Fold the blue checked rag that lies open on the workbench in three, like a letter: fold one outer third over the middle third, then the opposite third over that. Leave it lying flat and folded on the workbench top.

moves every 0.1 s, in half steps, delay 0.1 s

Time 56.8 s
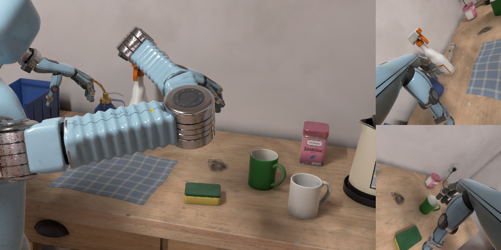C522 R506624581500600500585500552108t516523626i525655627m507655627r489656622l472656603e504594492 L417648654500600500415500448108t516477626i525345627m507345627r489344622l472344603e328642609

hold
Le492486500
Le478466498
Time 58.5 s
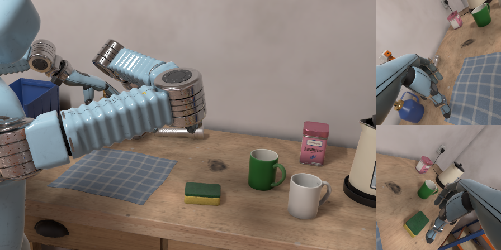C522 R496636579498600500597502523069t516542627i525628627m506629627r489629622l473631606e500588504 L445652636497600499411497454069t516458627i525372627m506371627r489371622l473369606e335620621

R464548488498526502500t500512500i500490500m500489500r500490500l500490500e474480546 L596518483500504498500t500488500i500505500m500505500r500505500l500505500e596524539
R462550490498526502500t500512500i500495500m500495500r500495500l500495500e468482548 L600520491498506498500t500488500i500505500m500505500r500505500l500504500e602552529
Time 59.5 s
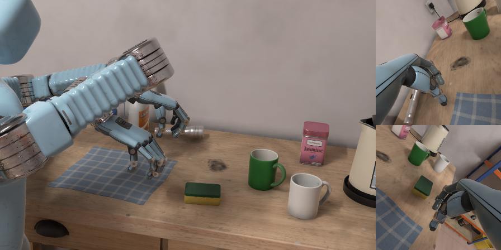C522 R477664573495600501598505480034t516563627i525613627m506614627r489617622l473620606e481581529 L494665636495600498408494462035t516437627i525386627m506385627r489382622l473380606e387634630

R496504496500502500500 Lt500501500
hold
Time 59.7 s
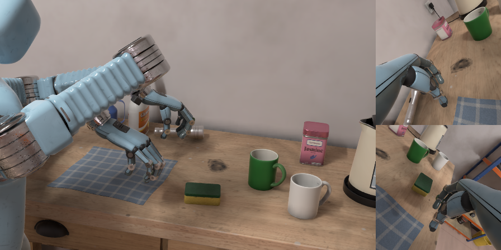C522 R475665573495600501597505478036t516563627i525616627m506616627r489617622l473620606e479580531 L497665637495600498408495462038t516438627i525383627m506384627r489382622l473380606e390635629

R500498500 L500498500500500500500
hold
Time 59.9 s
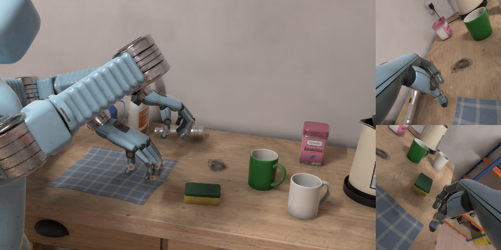C522 R476665573495600501597505478037t516563627i525616628m506616627r489617622l473620606e479580531 L497665637495600498408495462038t516438627i525383627m506384627r489382622l473380606e390635629

hold
R500518502 L498518492
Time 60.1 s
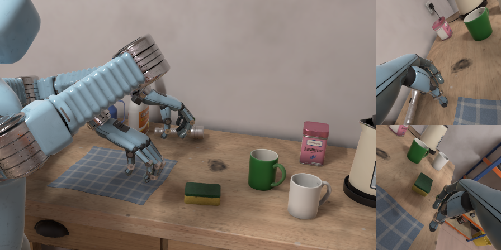C522 R476665573495600501597505478037t516563627i525616628m506616627r489617622l473620606e479580531 L497665637495600498408495462038t516438627i525383627m506384627r489382622l473380606e390635629

R502538506 L496538488
R502554508 L494556486
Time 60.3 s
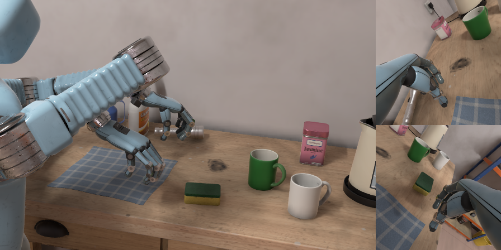C522 R476669574495600501597505478037t516563627i525616628m506616627r489617622l473620606e479583532 L496669636495600498407495462038t516438627i525383627m506384627r489382622l473380606e389637628

R502562506 L494562488
R502558504 L496558490
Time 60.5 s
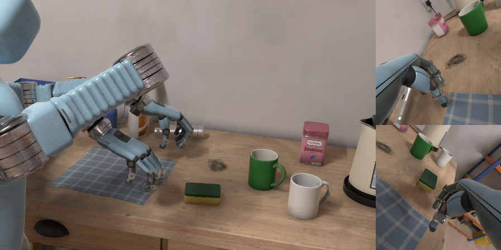C522 R476676574495600501597505478037t516563627i525616628m506616627r489617622l473620606e479588534 L496676635495600498408495462038t516438627i525383627m506384627r489382622l473380606e388640627

R500546502 L498546494
R500532500 L498532496
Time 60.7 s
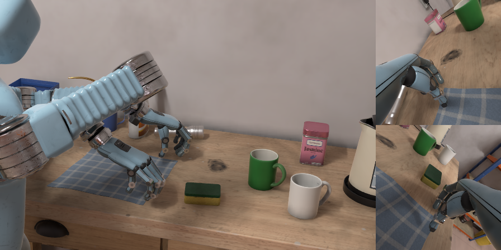C522 R476682575495600501597505478037t516563627i525616628m506616627r489617622l473620606e478591536 L495681634495600498408495462038t516438627i525383627m506384627r489382622l473380606e387643626

R500520498 L500522498
R500510500 L500512498
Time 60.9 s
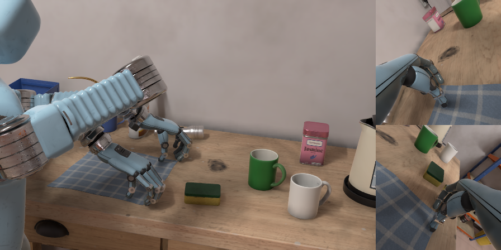C522 R476684575495600501597505478037t516563627i525616627m506616627r489617622l473620606e478593536 L495684634495600498407495462038t516438627i525383627m506384627r489382622l473380606e387644626

hold
hold
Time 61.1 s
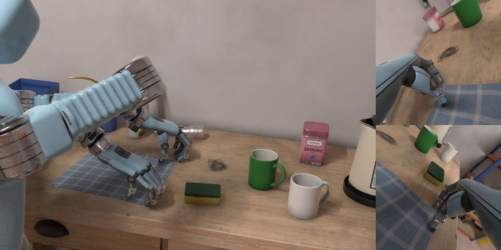C522 R476684575496600501597504478036t516563627i525615627m506616627r489617622l473620606e478593536 L495684634496600498407495462038t516438627i525383627m506384627r489382622l473380606e387644626

R494504500t500505499i500495500m500495500r500495500l500495500 L496504498t500496499i500505501m500505500r500505500l500505500
R492504500 L492504498
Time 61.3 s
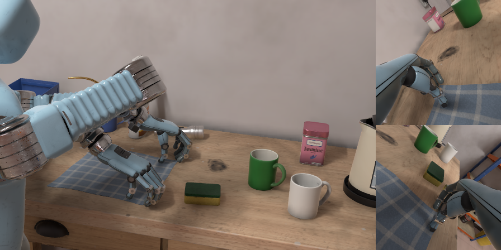C522 R476684575496600501597504478035t516564627i525615627m506615627r489616622l473618606e478593536 L495684634496600498407496462037t516438627i525384627m506385627r489383622l473381606e387645626

R490504502t500505499m500495500r500495500l500495500 L490504496t500496499m500505500r500505500l500505500
R490504502t500504502i500495501m500495500r500495500l500495500 L490504496t500495501i500505500m500505500r500505500l500505500
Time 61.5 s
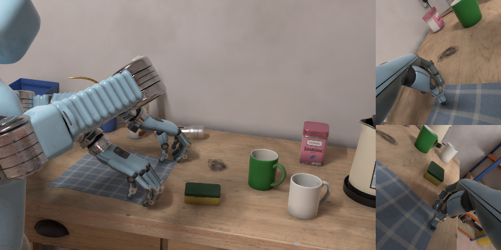C522 R476684575496600501597504478028t516567626i525612626m506611627r489612622l473615606e477593537 L495684634496600498407496462031t516435627i525387627m506388627r489386622l473384606e386644626

R490504500t500504500m500495500r500495500l500495500 L492504498t500495500i500505500m500505500r500505500l500505500
R492502500t500505500i500495501m500495500r500495500l500495500 L492504498t500495499i500505500m500505500r500505500l500505500
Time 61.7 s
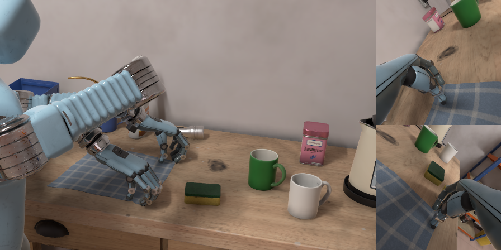C522 R475684575496600501597504478022t516570628i525610627m506608627r489609622l472611606e477593537 L494684633496600498407495462023t516431627i525390627m506392627r489390622l473388606e385645626

R492504500i500495500m500495500r500495500l500495500 L492504498t500495499i500505500m500505500r500505500l500505500
R492504502i500495500m500495500r500495500l500495500 L492504498i500505500m500505500r500505500l500505500
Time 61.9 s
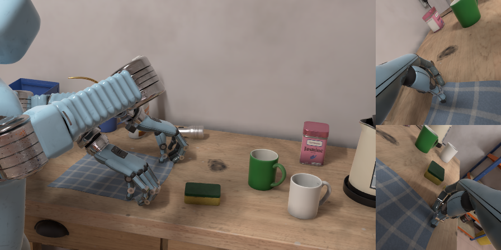C522 R474684575496600501597504478018t516573627i525608627m506606627r489606622l472609606e477593537 L493684633496600498407495462020t516429626i525392627m506394627r489392622l473390606e385645626

R490504502i500495500m500495500r500495500l500495500 L492504496t500498500m500505500r500505500l500505500
R492502500i500495501m500495501r500495500l500495500 L492502496i500504501m500505500r500505500l500505500
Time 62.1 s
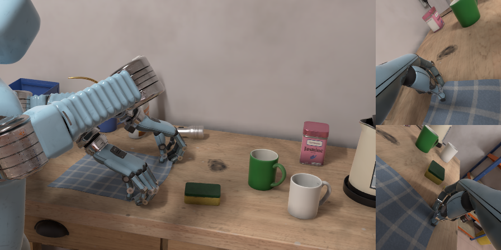C522 R473684575496600501597504478012t516575627i525605627m506602627r489603623l472606606e476594537 L493684633496600498407495462013t516426626i525395627m506397627r489396622l473393606e385645626

R492502500t500506499i500495501m500495500r500495500l500495500 L492502498i500504501m500505501r500505500l500505500
R492502502t500505500i500495501m500495500r500495500l500495500 L492502498t500499500i500504501m500505500r500505500l500505500
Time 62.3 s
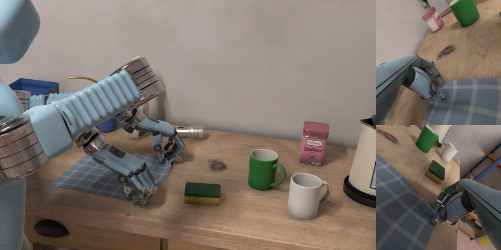C522 R473684576496600501597505478009t516575627i525602627m506599628r489600623l472602606e476594538 L492684632496600498407495462010t517425626i525397627m506400627r489399623l473397606e384645626

Rt500503500i500495500m500495500r500495500l500495500 Lt500495500i500505500m500505500r500505500l500505500
R496504500t500499500i500495500m500495500r500495500l500495500 L494504500i500505500m500505500r500505500l500505500
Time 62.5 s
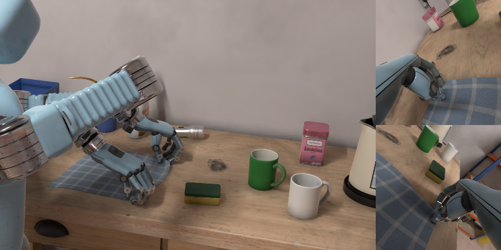C522 R472684576495600501597505478002t516579626i525599627m506596627r489597622l472599606e476594538 L491684632496600498407495462007t517425627i525399627m506403627r489402622l473400606e383645626

Rt500506498i500495500m500495500r500495500l500495500 Lt500497500i500505500m500505500r500505500l500505500
Rt500506498i500495500m500495499r500496500l500496500 Lt500501500i500505500m500505500r500505500l500505500
